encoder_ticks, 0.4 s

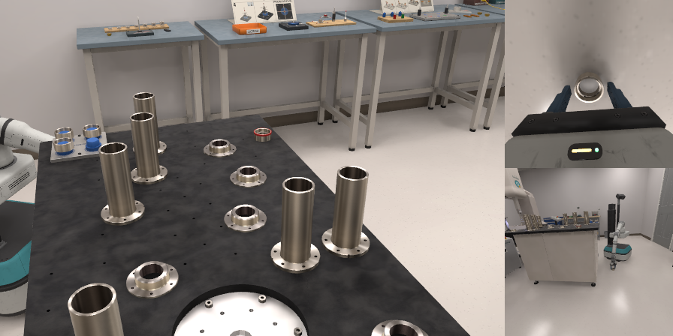R joints 80 104 56 0 21 129, 154 -536 27, 0 1 -100, 49 87 1, 69. Torso joints 145. Base. Camera -1361 -1413 1420, 86 20 -46, 22 -97 -1
2960,3229,2680,2050,2288,3515,69,145,0,0,2048

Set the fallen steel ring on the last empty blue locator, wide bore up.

2960,3251,2646,2050,2301,3515,22,145,0,0,2048
